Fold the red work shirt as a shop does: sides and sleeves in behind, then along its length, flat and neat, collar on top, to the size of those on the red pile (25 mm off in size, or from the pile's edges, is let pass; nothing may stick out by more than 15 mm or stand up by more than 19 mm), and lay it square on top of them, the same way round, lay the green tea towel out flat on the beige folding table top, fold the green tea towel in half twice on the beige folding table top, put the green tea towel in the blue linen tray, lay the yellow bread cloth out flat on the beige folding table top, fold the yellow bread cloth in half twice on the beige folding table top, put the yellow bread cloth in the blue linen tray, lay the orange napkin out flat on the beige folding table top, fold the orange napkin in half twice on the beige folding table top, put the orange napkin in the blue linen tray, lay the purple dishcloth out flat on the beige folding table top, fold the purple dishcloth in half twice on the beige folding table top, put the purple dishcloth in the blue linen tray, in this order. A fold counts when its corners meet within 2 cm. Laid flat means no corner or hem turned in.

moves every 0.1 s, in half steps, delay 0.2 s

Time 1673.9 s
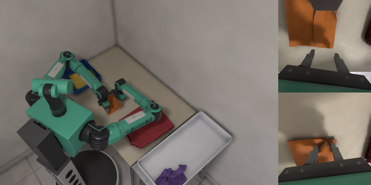C552 R457879521490599492564500423039e520811454 L432871500500600500550500413060e363793558

hold
R498498498500500500493
hold
hold
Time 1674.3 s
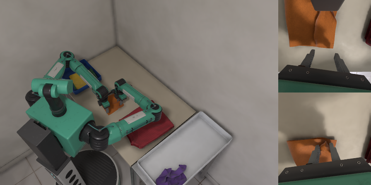C552 R458879521490599493564501423022e521811453 L432871500500600500550500413060e363793558

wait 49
R500498498500500498490
R500498498500500498490
R498498498500500500490
R498498498500500500494
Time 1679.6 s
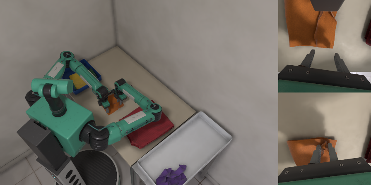C552 R457879521491599493564500423021e520811454 L432871500500600500550500413060e363793558

R500498498500500500495
hold
hold
hold
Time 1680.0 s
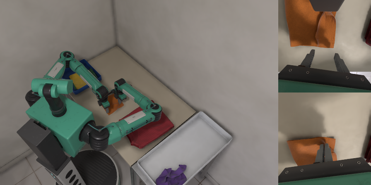C552 R458879521491599493564500423003e520811454 L432871500500600500550500413060e363793558

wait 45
R498500500
hold
hold
R498500498
hold
hold
hold
hold
hold
R500494500
R500488502
R499478504
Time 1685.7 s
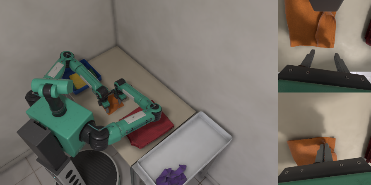C552 R457879521491599493564500423003e520810454 L432871500500600500550500413060e363793558

R497468505500500500495
R497462506
R497466508
R497474508
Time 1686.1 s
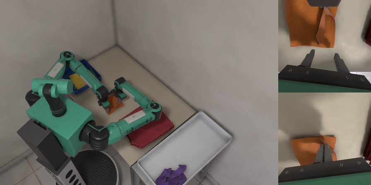C552 R457875522491599493564500423002e520809454 L432871500500600500550500413060e363793558

R499480504
R498488502
hold
hold
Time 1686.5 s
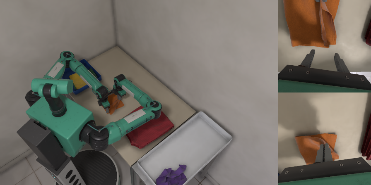C552 R457869524491599493564500423002e520806456 L432871500500600500550500413060e363793558

hold
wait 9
L502500500
L506502499502498498500
L514506500503494494500
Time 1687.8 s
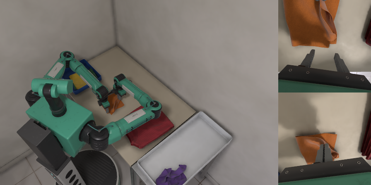C552 R457869524491599493564500423002e520806456 L432871500500600500550500413060e363793558

L522508501505494491500
L527510502507492491500
L526512500507492491500
L526512500507492491500
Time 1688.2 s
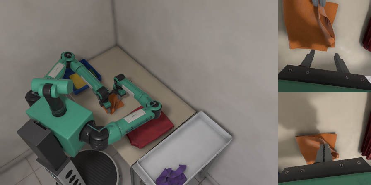C552 R457869524491599493564500423002e520806456 L436873501505600504554501416060e366794557

L524510501507492493500
L518506500505494495500
L512504498503496495500
hold
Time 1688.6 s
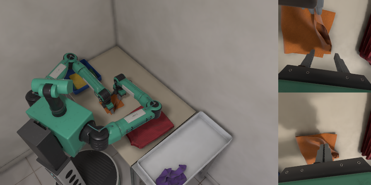C552 R457869524491599493564500423002e520806456 L441875501509599508558502419060e370796556

hold
hold
R500502498
R501504496 L498498498
R503510492 L495498497
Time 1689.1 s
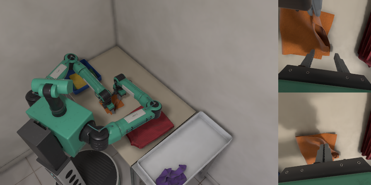C552 R457869524491599493564500423002e520806456 L442876501510599509559501419060e370796556

R505514489 L493498495
R504518487 L491498493
R506520487502500502500 L491498493
R506522487511500509500 L491498491
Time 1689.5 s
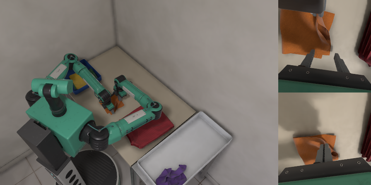C552 R458872523491599493564500423002e521807455 L441875501510599509559501419060e370796556

R506522485518500516500 L491500491
R506520485523500519500 L491500491
R504516487521500517500 L491498493
R503510492516500512500 L493498495
